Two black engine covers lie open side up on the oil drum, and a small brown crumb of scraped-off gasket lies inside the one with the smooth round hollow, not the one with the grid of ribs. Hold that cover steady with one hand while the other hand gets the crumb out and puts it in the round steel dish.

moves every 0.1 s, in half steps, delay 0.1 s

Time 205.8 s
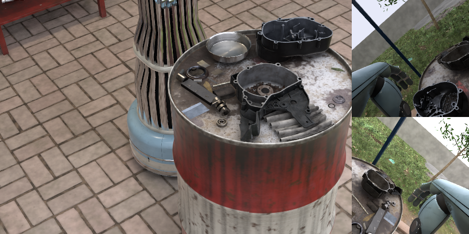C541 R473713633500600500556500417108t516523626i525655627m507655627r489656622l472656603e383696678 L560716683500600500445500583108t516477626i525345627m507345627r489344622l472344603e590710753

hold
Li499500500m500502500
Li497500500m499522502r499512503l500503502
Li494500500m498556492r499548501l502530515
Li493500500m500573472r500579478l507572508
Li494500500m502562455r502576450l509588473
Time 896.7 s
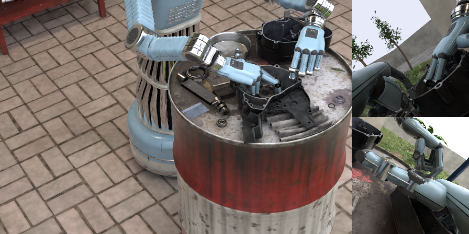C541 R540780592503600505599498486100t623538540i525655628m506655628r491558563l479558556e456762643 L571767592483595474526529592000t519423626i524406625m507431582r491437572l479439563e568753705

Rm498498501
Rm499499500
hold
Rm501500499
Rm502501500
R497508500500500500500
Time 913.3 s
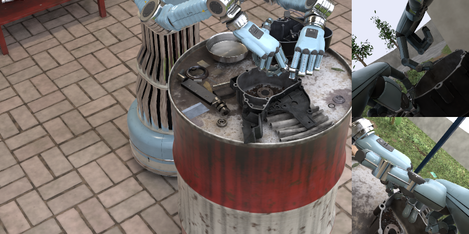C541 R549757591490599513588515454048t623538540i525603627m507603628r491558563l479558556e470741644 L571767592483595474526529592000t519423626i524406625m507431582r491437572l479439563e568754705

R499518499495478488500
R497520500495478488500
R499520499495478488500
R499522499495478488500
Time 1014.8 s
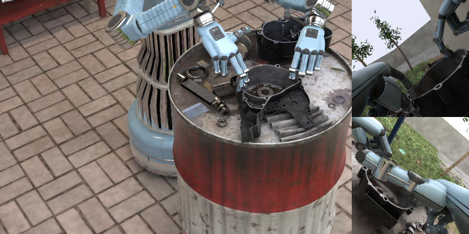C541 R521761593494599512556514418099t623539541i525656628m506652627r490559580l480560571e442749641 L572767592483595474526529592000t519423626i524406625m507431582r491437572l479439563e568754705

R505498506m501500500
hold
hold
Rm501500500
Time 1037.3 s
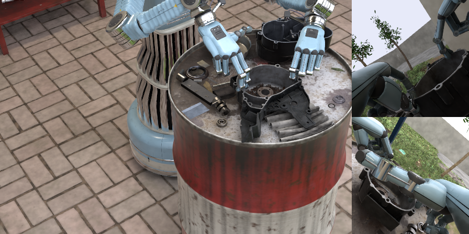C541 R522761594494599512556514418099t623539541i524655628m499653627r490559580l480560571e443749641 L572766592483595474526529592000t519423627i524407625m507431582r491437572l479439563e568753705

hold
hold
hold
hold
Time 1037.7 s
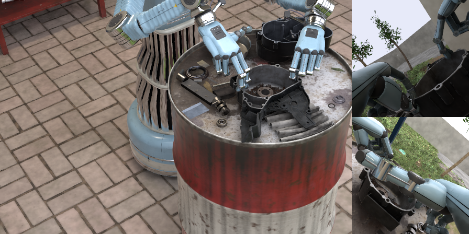C541 R522761594494599512556514418099t623539541i524655628m499653627r490559580l480560571e443749641 L572766592483595474526529592000t519423627i524407625m507431582r491437572l479439563e568753705

hold
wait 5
R496498498
R493498495
R490500495
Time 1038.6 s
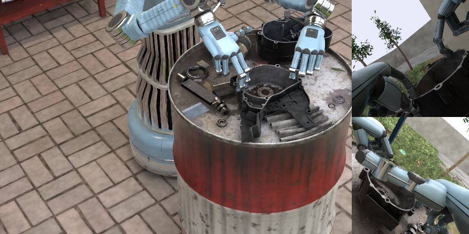C541 R522761593494599513557514419099t623539541i524655628m500653627r490559580l480560571e442749641 L572766592483595474526529592000t519423627i524407625m507431582r491437572l479439563e568753705

R492498497
R494492497
R499486499
R501482499
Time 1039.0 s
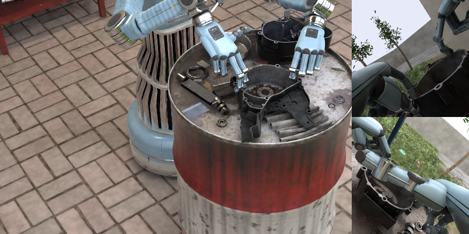C541 R521759593494599513556514419099t623539541i524655628m500653627r490559580l480560571e442748641 L572766592483595474526529592000t519423627i524407625m507431582r491437572l479439563e568753705

R501482499
hold
hold
hold
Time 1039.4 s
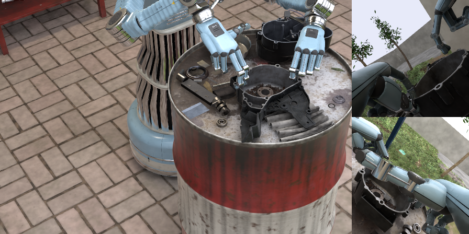C541 R521757592494599512556514419099t623539541i524655628m500653627r490559580l480560571e443747641 L572766592483595474526529592000t519423627i524407625m507431582r491437572l479439563e568753705

hold
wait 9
R482498492
R468502483
R472514487
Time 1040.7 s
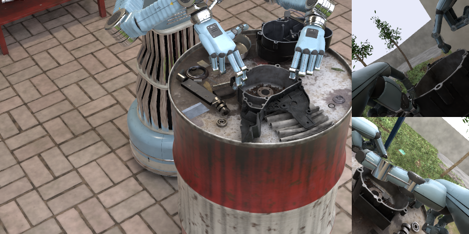C541 R517757590494599513556514419099t623539541i524655628m500653627r490559580l480560571e440747642 L572766592483595474526529592000t519423627i524407625m507431582r491437572l479439563e568753705

R486526496
R494520503
R501506504
R504498504
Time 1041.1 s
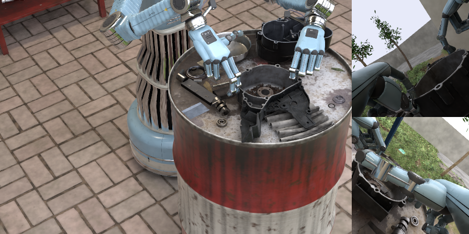C541 R516761590494599512557514419099t623539541i524655628m500653627r490559580l480560571e438749642 L572766592483595474526529592000t519423627i524406625m507431582r491437572l479439563e568753705

R506498503
R504498504 L499500501
R504500504
R504500504
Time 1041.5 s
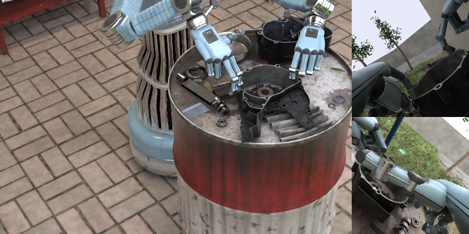C541 R517761591494599512556514419099t623539541i523655628m500653627r490559580l480560571e439749642 L572767592483595474526529592000t519423627i524406625m507431582r491437572l479439563e568754705

R503498503
R504498504
hold
R504498504
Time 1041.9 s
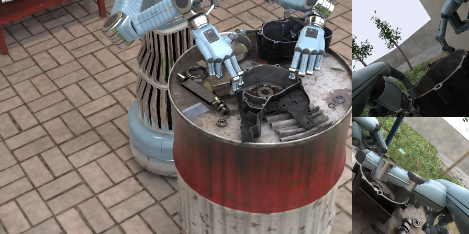C541 R517761591494599512556514418099t623539541i523655628m500653627r490559580l480560571e439749642 L572767592483595474526529592000t519423627i524407625m507431582r491437572l479439563e568754705

R505498506
R507498505
R507498505
R505498506i501500500
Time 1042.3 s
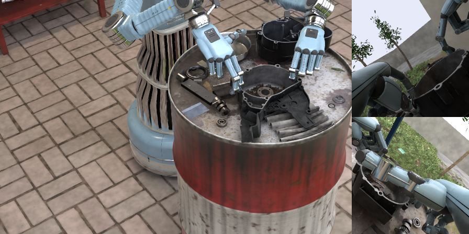C541 R518761591494599512556514418098t623539541i521655628m500653627r490559580l480560571e440749642 L572767592483595475526529592000t519423627i524407625m507431582r491437572l479439563e568754705

hold
hold
hold
hold
Ri501500500
hold
hold
hold
hold
Ri501500500
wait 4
R504498504i501500500
hold
hold
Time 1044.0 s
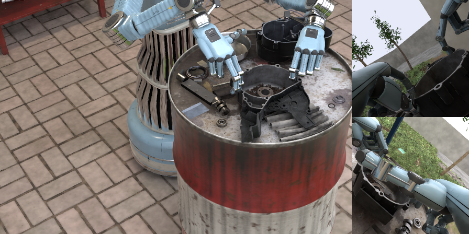C541 R518761592494599512556514418099t623539541i519655627m500653627r490559580l480560571e440749642 L572767592483595474526529592000t519423627i524407625m507431582r491437572l479439563e568754705

R506498503
hold
Ri501500500
hold
hold
hold
hold
Ri501500500
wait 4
R501498501i501500500
R499498501
hold
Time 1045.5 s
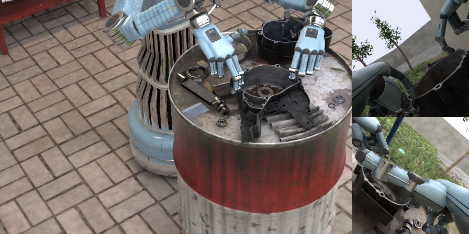C541 R518761592494599513556514418098t623539541i518655627m500653627r490559580l480560571e440749642 L572767592483595474526529592000t519423627i524407625m507431582r491437572l479439563e568754705

R497498500
hold
hold
hold
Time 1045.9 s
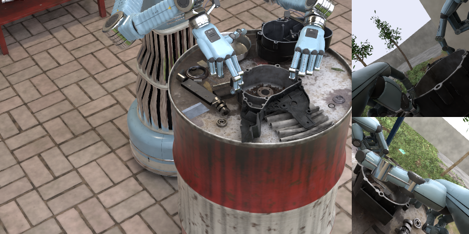C541 R518761592494599513556514419098t623539541i518655627m500653627r490559580l480560571e440749642 L572767592483595474526529592000t519423627i524407625m507431582r491437572l479439563e568754705

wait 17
R496500498
R492498497
R489498494
R492496494
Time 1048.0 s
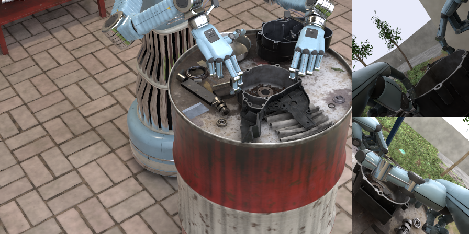C541 R517761591494599512557514419098t623539541i519655627m500653627r490559580l480560571e439749642 L572767593483595474526529592000t519423627i524407625m507431582r491437572l479439563e568754705

R503478494
R520458498
R544462507
R562478515501500501500
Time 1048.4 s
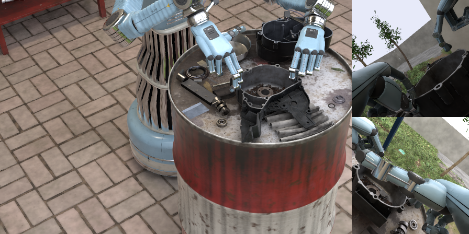C541 R519755590494599513556514419098t623539541i519655627m500653627r490559580l480560571e445745641 L572767592483595474526529592000t519423627i524407625m507431582r491437572l479439563e568754705

R570490518506502503500
R571494517510504508500
R572496514512504511500
R569496514514504509500
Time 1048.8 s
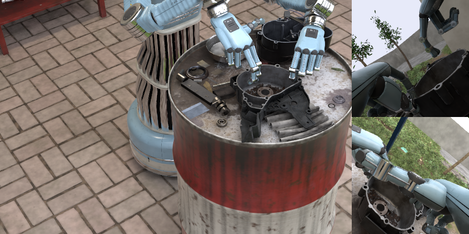C541 R536753594489597520554523419098t623539541i519655627m500653627r490559580l480560571e463739642 L572767592483595474526529592000t519423627i524407625m507431582r491437572l479439563e568754705

R560496513511504506500
R548496511508504506500
R524498506
R507500502
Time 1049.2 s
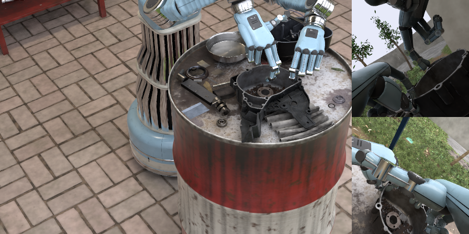C541 R546752597485595528550532420098t623539541i519655627m500653627r490559580l480560571e476733647 L572767592483595474526529592000t519423627i524406625m507431582r491437572l479439563e568754705

hold
hold
R497502503497490497500
R494508503496480493500
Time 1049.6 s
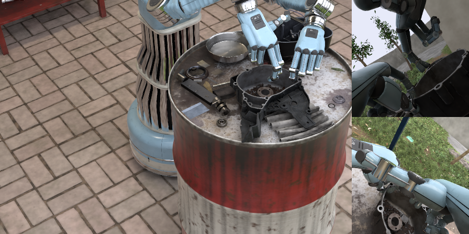C541 R546753597485595527551531420098t623539541i519655627m500653627r490559580l480560571e475734646 L572767593483595474526529592000t519423626i524406625m507431582r491437572l479439563e568754705

R493512501495476491500
R494514503495474491500
R496514504495472491500
R493514504498472491500
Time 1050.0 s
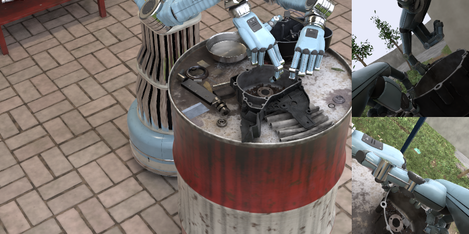C541 R545756597486597520567524430098t623539541i519655627m500653627r490559580l480560571e468741643 L572767592483595474526529592000t519423626i524406625m507431582r491437572l479439563e568754705

R493512504498472491500
R494514503495472491500
R493518501495472491500
R493524501496472490500
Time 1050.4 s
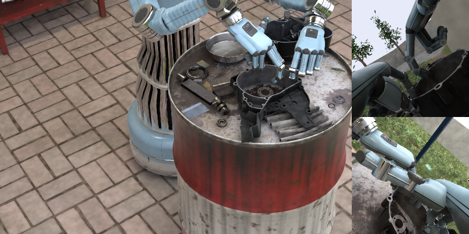C541 R544759597489598514582517446098t623539541i519655627m500653627r490559580l480560571e462747642 L572767593483595474526529592000t519423626i524406625m507431582r491437572l479439563e568754705

R492536497496472490500e475528496
R492546491496474493500
R493554493495476494500
R496554498496480493500
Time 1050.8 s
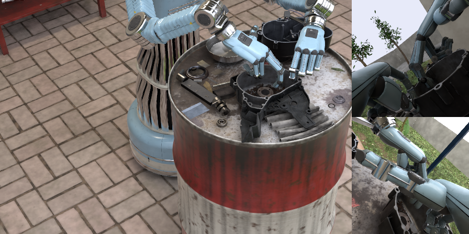C541 R543769595493599508594509466098t623539541i519655627m500653627r490559580l480560571e457754642 L572767592483595474526529592000t519423626i524406625m507431582r491437572l479439563e568754705

R493546501499490496500
R496534504
R498518504
hold
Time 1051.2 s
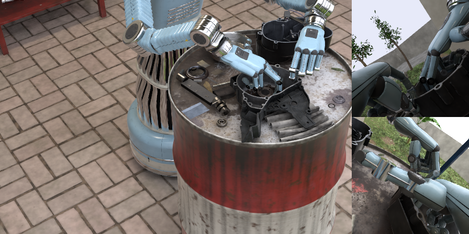C541 R542777596495600507595507470098t623539541i519655627m500653627r490559580l480560571e454759642 L572767593483595474526529592000t519423626i524406625m507431582r491437572l479439563e568754705

R499500501
hold
hold
R499500501499500501500
hold
